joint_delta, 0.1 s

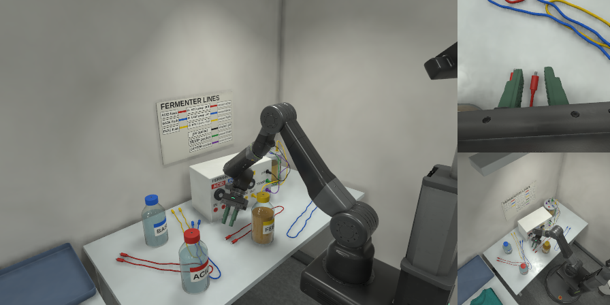R joints -3 51 79 43 67 -126, 546 117 841, -16 62 -77, 97 25 0, 27. Torso joints 430. Base. Camera -233 806 1537, 70 -63 -33, -68 -73 -3

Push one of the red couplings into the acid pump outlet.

R501504503501495495500 B500500500
